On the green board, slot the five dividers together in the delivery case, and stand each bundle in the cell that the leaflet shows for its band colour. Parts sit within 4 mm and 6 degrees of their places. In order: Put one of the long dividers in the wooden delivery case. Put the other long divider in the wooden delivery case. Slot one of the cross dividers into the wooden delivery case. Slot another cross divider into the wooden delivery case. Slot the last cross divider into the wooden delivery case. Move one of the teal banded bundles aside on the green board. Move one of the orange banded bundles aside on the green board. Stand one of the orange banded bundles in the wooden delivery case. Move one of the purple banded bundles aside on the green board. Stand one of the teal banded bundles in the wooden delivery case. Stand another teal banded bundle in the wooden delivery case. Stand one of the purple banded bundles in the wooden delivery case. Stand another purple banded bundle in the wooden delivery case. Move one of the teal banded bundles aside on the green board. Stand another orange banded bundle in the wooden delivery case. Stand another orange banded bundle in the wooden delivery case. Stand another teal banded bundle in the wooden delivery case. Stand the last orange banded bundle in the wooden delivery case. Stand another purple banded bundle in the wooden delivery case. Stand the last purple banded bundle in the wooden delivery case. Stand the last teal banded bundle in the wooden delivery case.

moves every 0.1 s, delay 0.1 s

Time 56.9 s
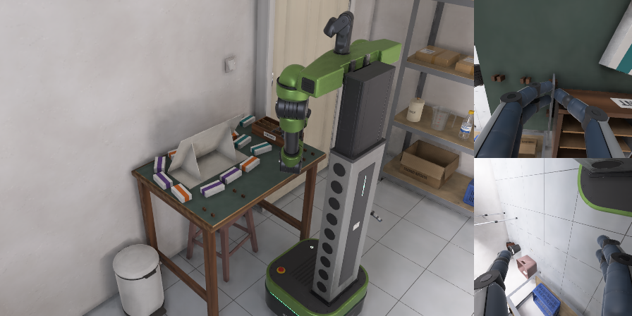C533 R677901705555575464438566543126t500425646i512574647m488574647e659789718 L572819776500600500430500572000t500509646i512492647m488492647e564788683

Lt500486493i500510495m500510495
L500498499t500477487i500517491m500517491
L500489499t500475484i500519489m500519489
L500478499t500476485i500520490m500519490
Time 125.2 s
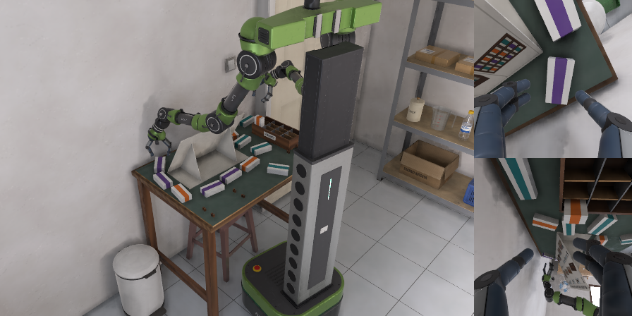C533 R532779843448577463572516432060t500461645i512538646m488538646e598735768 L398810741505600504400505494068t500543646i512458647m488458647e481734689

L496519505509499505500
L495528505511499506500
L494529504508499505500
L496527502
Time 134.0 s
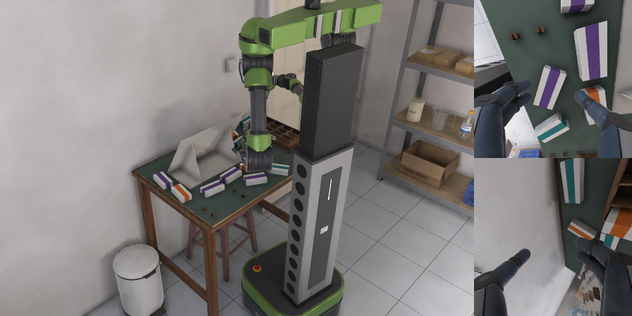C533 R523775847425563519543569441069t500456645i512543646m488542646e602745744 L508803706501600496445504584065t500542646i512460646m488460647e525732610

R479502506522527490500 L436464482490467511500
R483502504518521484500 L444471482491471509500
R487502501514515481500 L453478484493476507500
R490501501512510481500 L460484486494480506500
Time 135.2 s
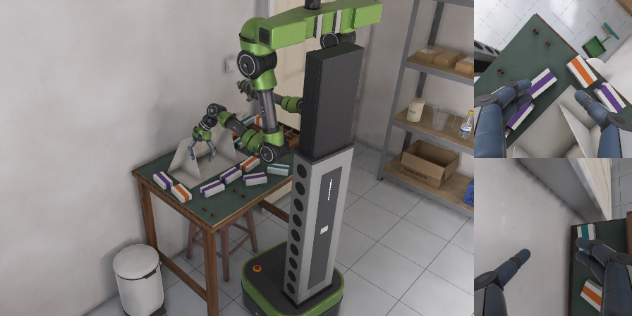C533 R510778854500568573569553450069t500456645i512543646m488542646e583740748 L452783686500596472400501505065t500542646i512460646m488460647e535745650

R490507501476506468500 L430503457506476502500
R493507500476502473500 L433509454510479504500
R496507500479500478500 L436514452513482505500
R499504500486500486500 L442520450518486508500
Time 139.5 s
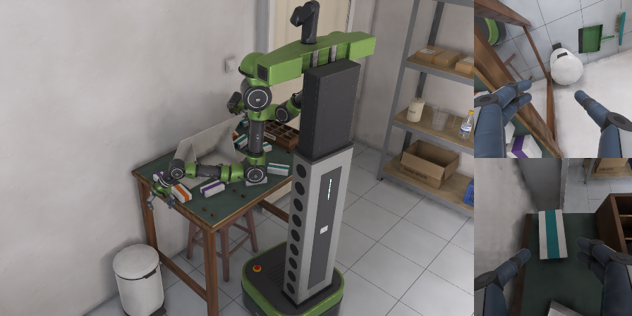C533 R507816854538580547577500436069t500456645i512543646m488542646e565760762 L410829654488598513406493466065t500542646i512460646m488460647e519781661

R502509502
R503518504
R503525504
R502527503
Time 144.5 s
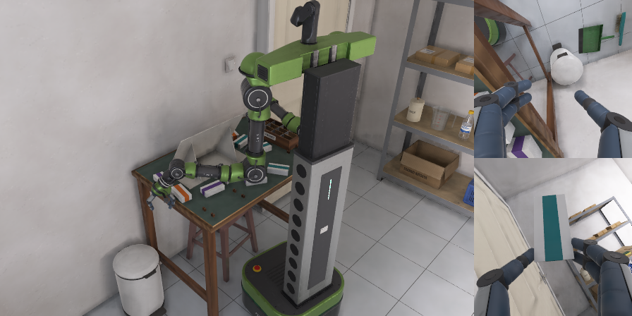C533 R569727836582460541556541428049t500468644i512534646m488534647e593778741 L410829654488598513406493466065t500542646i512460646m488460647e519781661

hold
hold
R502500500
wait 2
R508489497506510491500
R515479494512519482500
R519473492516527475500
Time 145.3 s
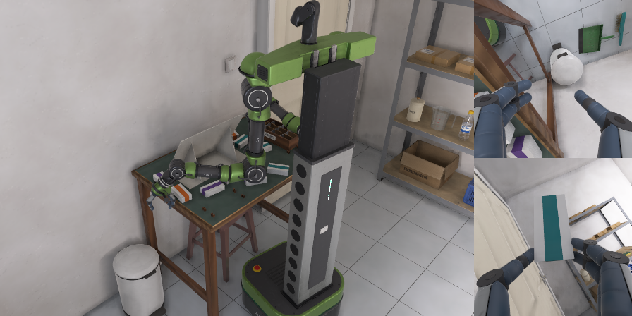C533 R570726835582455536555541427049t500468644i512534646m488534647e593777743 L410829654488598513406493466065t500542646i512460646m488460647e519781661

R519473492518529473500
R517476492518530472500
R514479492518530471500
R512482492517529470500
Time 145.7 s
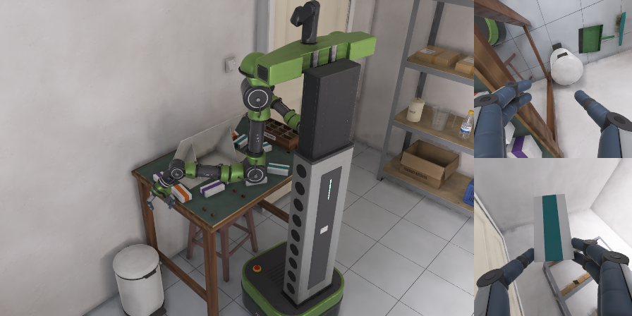C533 R575718833572431504544541420049t500468644i512534646m488534647e593776747 L410829654488598513406493466065t500542646i512460646m488460647e519781661

R510485492517529470500
R508488492517528470500
R505490493518528469500
R503494493518527469500 L501500499
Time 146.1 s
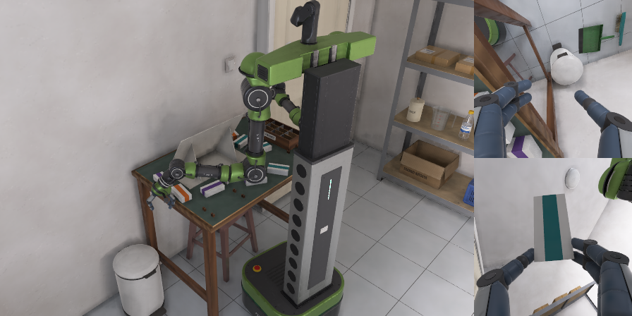C533 R577712829536413465529545416049t500468644i512534646m488534647e598775755 L410829654488598513406493466065t500542646i512460646m488460647e519781661

R501496493518526468500
R500499493519525468500
R498501493519525468500
R496504493520524467500
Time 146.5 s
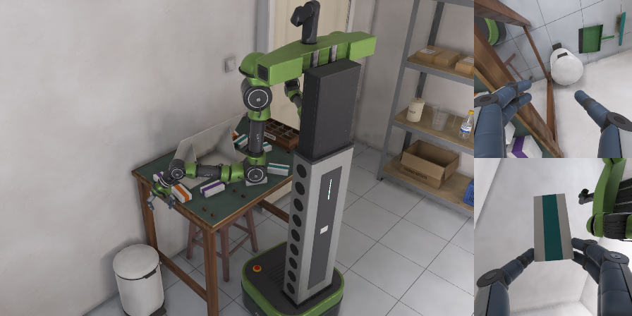C533 R576711826491418443523554419049t500468644i512534646m488534647e604773760 L410829654488598513406493466065t500542646i512460646m488460647e519781661

R494506493520523467500
R492510493520522466500
R490513492520521466500
R488516492521521465500
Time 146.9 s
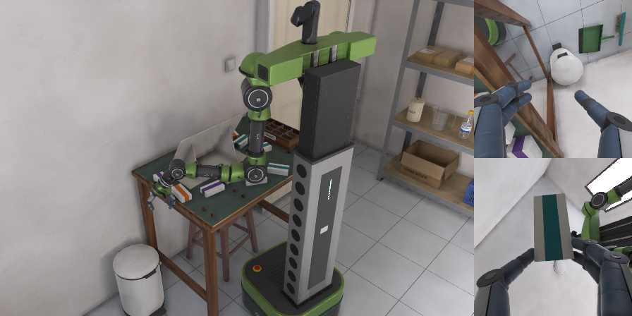C533 R573714824448444435524563426049t500468644i512534646m488534647e610773762 L410829654488598513406493466065t500542646i512460646m488460647e519781661

R487519492521520465500
R485523492520519464500
R483528493519518464500
R480535492518516463500
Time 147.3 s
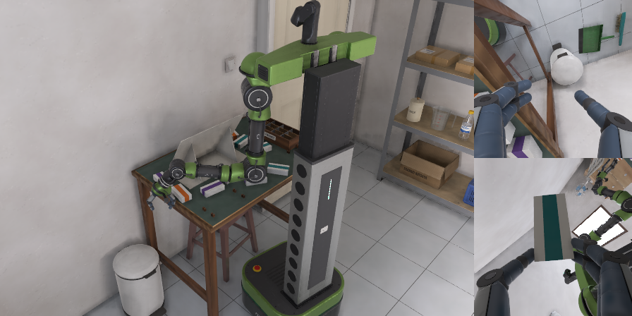C533 R567721822420486442535567435049t500468644i512534646m488534647e613773762 L410829654488598513406493466065t500542646i512460646m488460647e519781661

R478542493517515462500
R476551493513513462500
R474559493509511462500
R475567494503508464500
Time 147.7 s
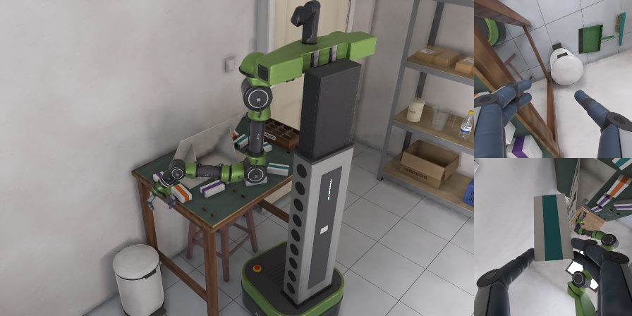C533 R560737820415531457552560439049t500468644i512534646m488534647e612774758 L410829654488598513406493466065t500542646i512460646m488460647e519781661

R476573495498505467500
R480577497492503470500
R483578498488501474500
R488572499486500479500
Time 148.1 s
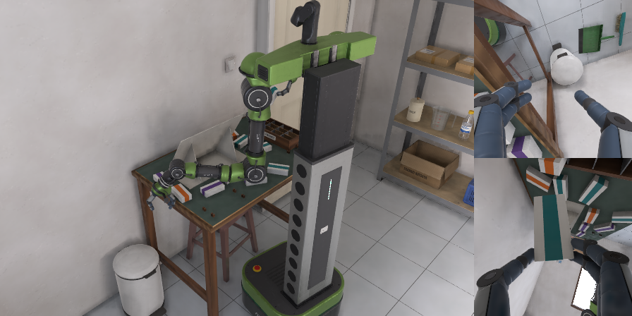C533 R552762819430558460567535434049t500468644i512534646m488534647e608776753 L410829654488598513406493466065t500542646i512460646m488460647e519781661

R492563499486499483500
R496553499487499487500
R497544499488499490500
R499530499
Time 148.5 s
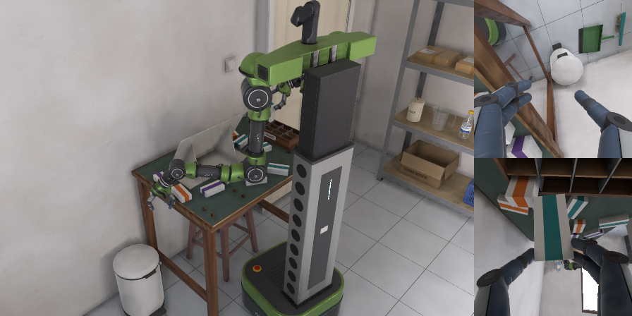C533 R549783819442563449572511431049t500468644i512534646m488534647e606776754 L410829654488598513406493466065t500542646i512460646m488460647e519781661

R500515499496500497500
hold
Rt500526492m500475493
hold
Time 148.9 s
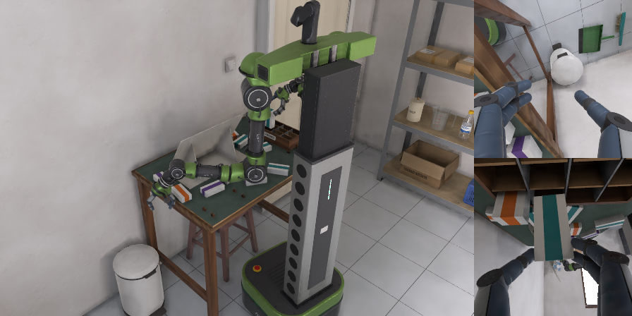C533 R549789818444563445572504431049t500468644i512534646m488534647e606776754 L410829654488598513406493466065t500542646i512460646m488460647e519781661

hold
R500499500
R500500500
R501503499500501503500
R501508498500503506500
R501514498
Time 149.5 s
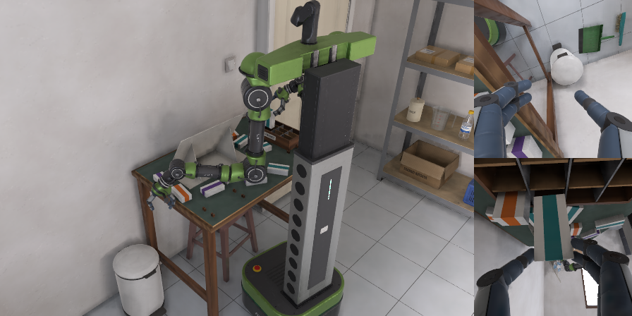C533 R549789818444562446572505431049t500468644i512534646m488534647e606776754 L410829654488598513406493466065t500542646i512460646m488460647e519781661

R501519498
R501526499
R500531499
R500530499
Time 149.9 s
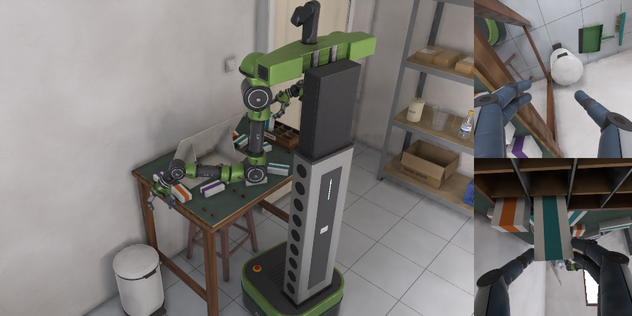C533 R549796818440560447570508429049t500468644i512534646m488534647e607777751 L410829654488598513406493466065t500542646i512460646m488460647e519781661

R500525499
R501520499
R501516499t500520495i500481496m500481496
R501510499t500507499i500494499m500493499
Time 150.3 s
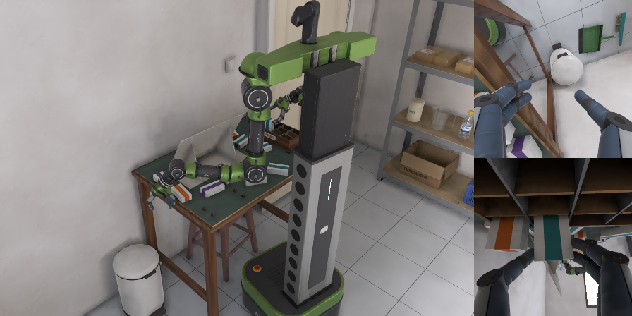C533 R549804818440559447570508429049t500468644i512534646m488534647e607777750 L410829654488598513406493466065t500542646i512460646m488460647e519781661

R501505498t500499500i500501500m500501500
Rt500498500i500502500m500502500
R502500498t500498500i500503500m500503500
hold
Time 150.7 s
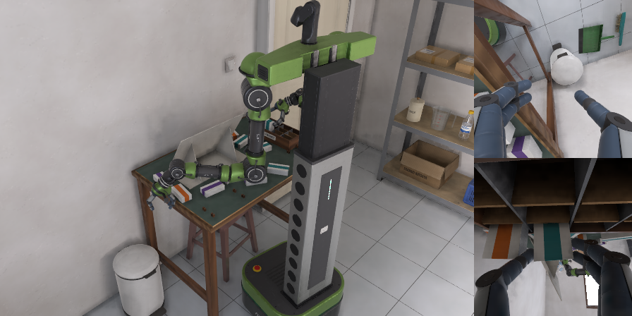C533 R549806818440560447570508429053t500465645i512535646m488535647e607777749 L410829654488598513406493466065t500542646i512460646m488460647e519781661

hold
Ri500499500
Ri500499500
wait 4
R500499499
hold
hold
R500493500
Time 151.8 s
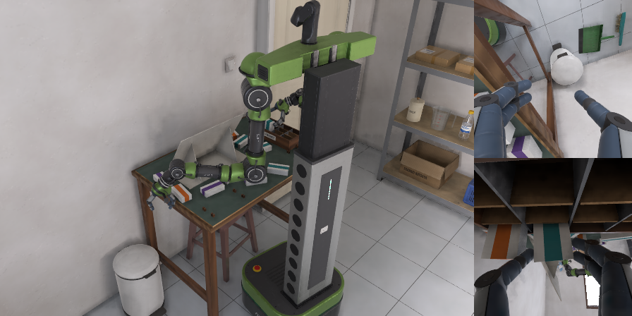C533 R549806818440560447570508429055t500464645i512536646m488537647e607777749 L410829654488598513406493466065t500542646i512460646m488460647e519781661

R500486501500500501500
R501479502
R501476503501499501500t500496500i500504500m500503500
R502474503503499501500t500493500i500506500m500506500
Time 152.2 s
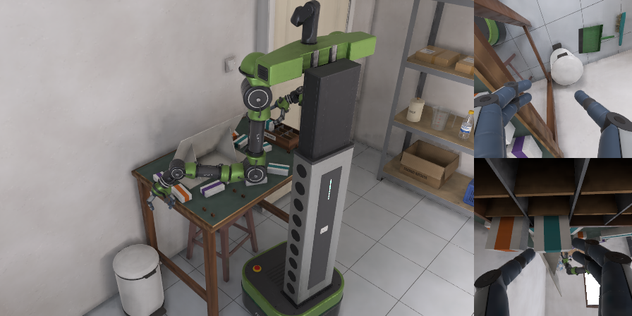C533 R549801818439559447570509429056t500464645i512537646m488537647e607777750 L410829654488598513406493466065t500542646i512460646m488460647e519781661

R501473501506498501500i500506500
R496480489513493503500t500495501
R490489474520487504500
R484502456526480506500
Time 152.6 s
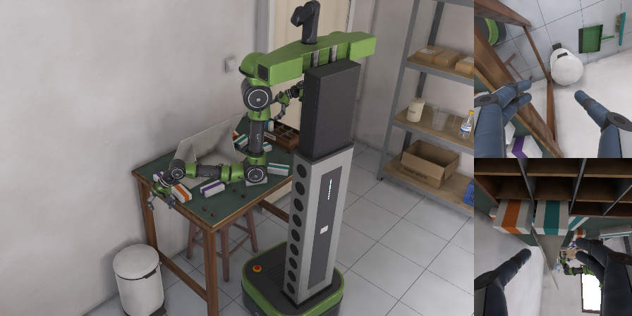C533 R548795816441564451574519436069t500457646i512542646m488542647e607777748 L410829654488598513406493466065t500542646i512460646m488460647e519781661

R482510443530476506500
R482516434532474507500
R484519431533473507500
R488519430533473507500
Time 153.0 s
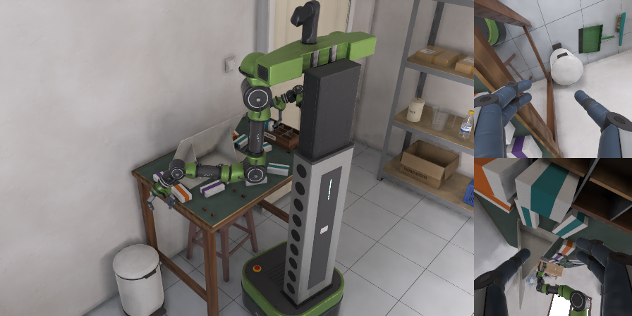C533 R542799797449577461586541469069t500456646i512542646m488542647e608780732 L410829654488598513406493466065t500542646i512460646m488460647e519781661

R492519430533473507500
R497517430533473508500
R502516431533473508500
R507514432533473508500
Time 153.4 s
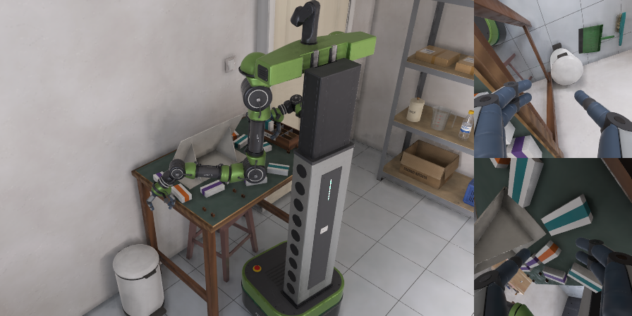C533 R540805777453584475586551508069t500456646i512542646m488542647e613780717 L410829654488598513406493466065t500542646i512460646m488460647e519781661

R512513434533472507500
R517511436533472507500
R522509438533472507500
R528507440533471507500
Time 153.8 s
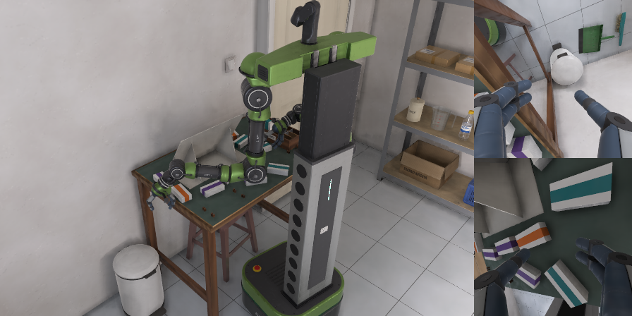C533 R545810754450587495570543557069t500456646i512542646m488542647e629774693 L410829654488598513406493466065t500542646i512460646m488460647e519781661

R533506443532471506500
R538505446532471505500
R542506450531472504500
R542511458527475502500
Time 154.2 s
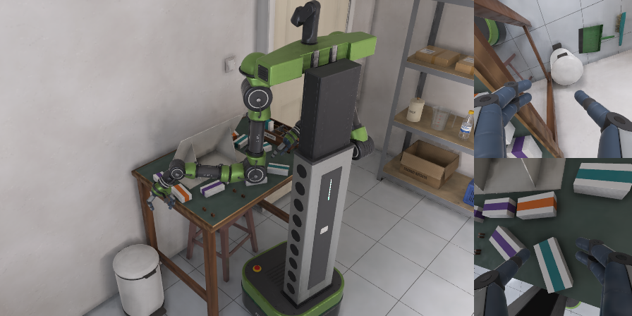C533 R556812736444583510544519588069t500456646i512542646m488542647e644760675 L410829654488598513406493466065t500542646i512460646m488460647e519781661

R537516467523479500500
R525514480515486500500
hold
hold
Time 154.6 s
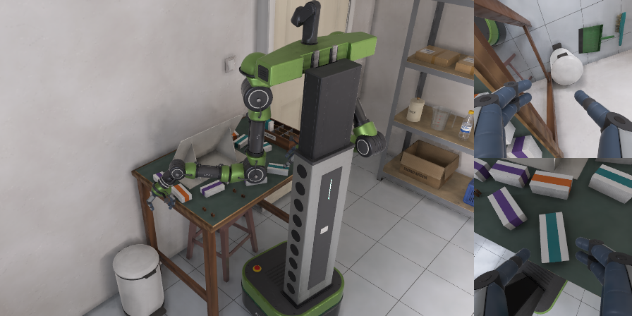C533 R566816727441579516527500596069t500456646i512542646m488542647e646750664 L410829654488598513406493466065t500542646i512460646m488460647e519781661

hold
hold
hold
hold
hold
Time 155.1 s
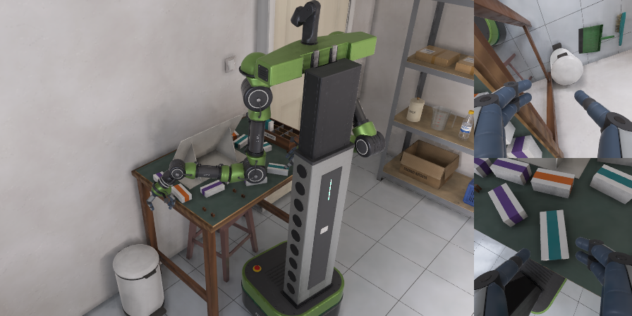C533 R566816728441579516526500597069t500456646i512542646m488542647e646750664 L410829654488598513406493466065t500542646i512460646m488460647e519781661

R500500501
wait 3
R500509501
R499518501500501499500
R499525501
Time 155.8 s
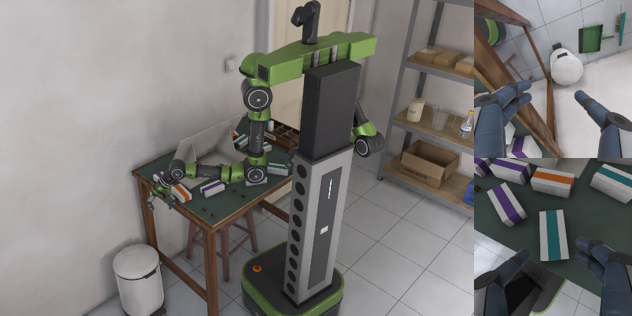C533 R566818728442580516526500597069t500456646i512542646m488542647e646751665 L410829654488598513406493466065t500542646i512460646m488460647e519781661

R500527501
R501524501
R501520500t500504500i500496500m500496500
R500512500i500495500m500495500
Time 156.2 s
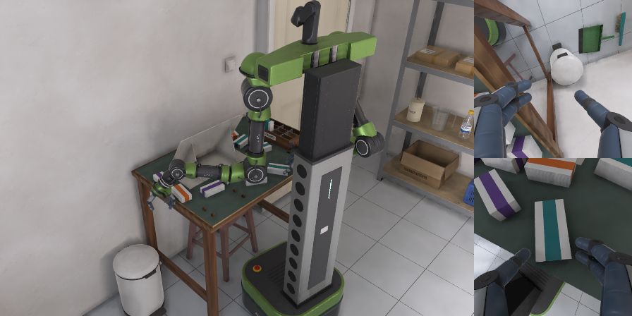C533 R565826728442580516527500596068t500457646i512542646m488542647e646753668 L410829654488598513406493466065t500542646i512460646m488460647e519781661

Rt500505500i500495500
R501502500t500505500i500495500m500495500
Rt500505500i500495500m500495500
Rt500505500i500495500m500495500
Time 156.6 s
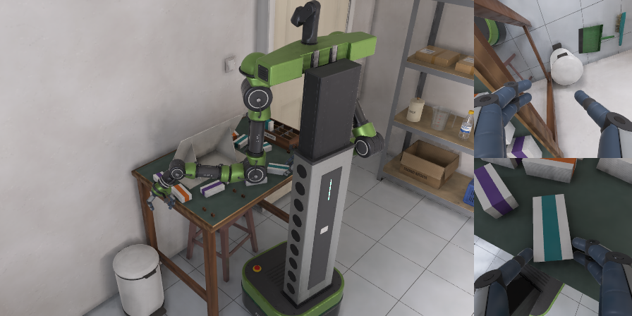C533 R565828728442580516527500596056t500463646i512536646m488536647e646754668 L410829654488598513406493466065t500542646i512460646m488460647e519781661

Rt500505500i500495500m500495500
Rt500501500i500499500m500495500
Rt500506498i500496499m500496499
Rt500517495i500487497m500488497
Rt500528491i500480495m500480495
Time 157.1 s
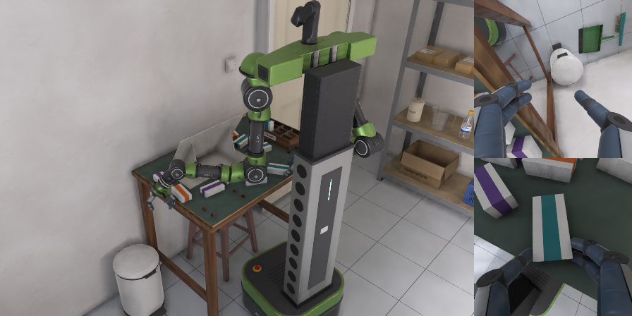C533 R565828728442580516527500596051t500466645i512533646m488533647e646754668 L410829654488598513406493466065t500542646i512460646m488460647e519781661

Rt500528490i500478494m500478494
Rt500528491i500477494m500477494
Ri500476494m500476494
Rt500527492
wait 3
R500498500
R500490500
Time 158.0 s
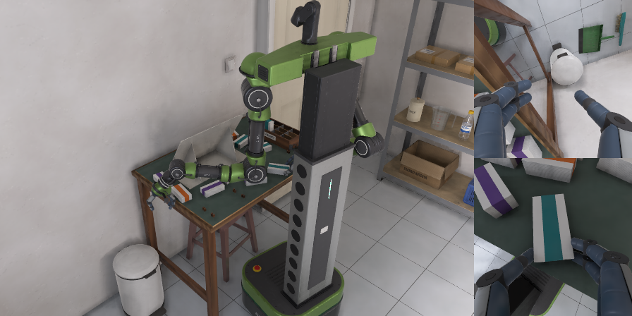C533 R565828728442580516527500596049t500468644i512533646m488533646e646753668 L410829654488598513406493466065t500542646i512460646m488460647e519781661

R500481501
R497471507499502499500
R493465517499505498500
R486461532498511497500
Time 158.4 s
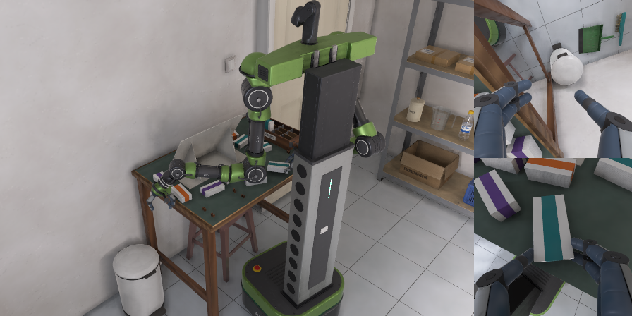C533 R565823728443580516527500596049t500468644i512533646m488533646e647753668 L410829654488598513406493466065t500542646i512460646m488460647e519781661

R481459547497518496500
R476458560495524497500
R474458567494528498500
R474460570492530500500
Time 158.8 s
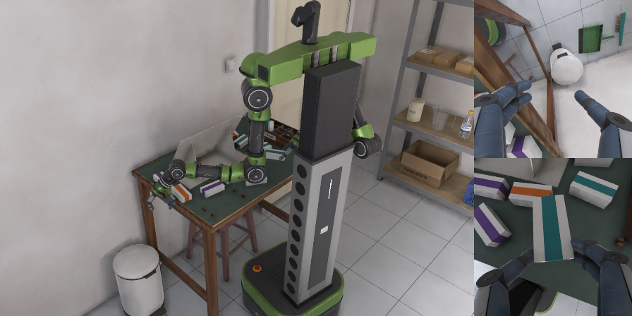C533 R559809744451584524546502589049t500468644i512533646m488533646e642762678 L410829654488598513406493466065t500542646i512460646m488460647e519781661

R475462571491531502500
R476464572488531503500
R477466572487530504500
R479468572484530505500
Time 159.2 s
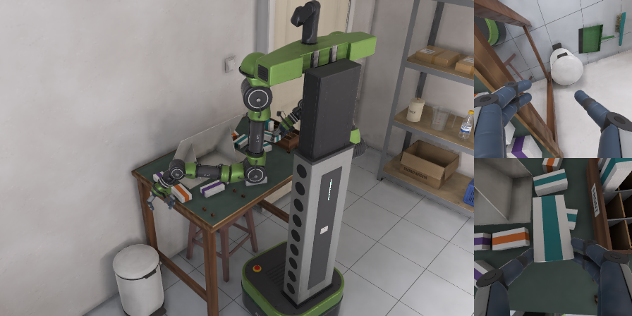C533 R550797768459586530574512567049t500468644i512533646m488533646e627775695 L410829654488598513406493466065t500542646i512460646m488460647e519781661

R480470572482530505500
R482472572479529506500
R484473572477528506500
R486475571474528506500
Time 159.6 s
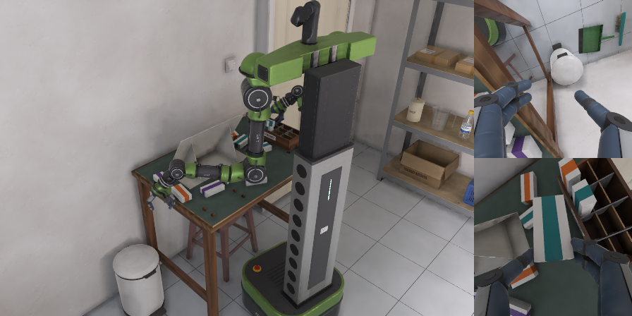C533 R544787792464590523590527535049t500468644i512533646m488533646e613781719 L410829654488598513406493466065t500542646i512460646m488460647e519781661

R489478569471527506500
R492482566468526505500
R495485563466525505500
R498490558464524504500
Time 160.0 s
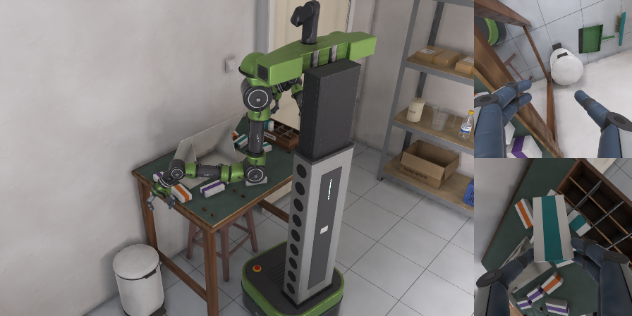C533 R540782811463593506593537501049t500468644i512533646m488533646e605779738 L410829654488598513406493466065t500542646i512460646m488460647e519781661

R500494553463523503500
R504500546462522502500
R506506540461521502500
R509513533461519501500
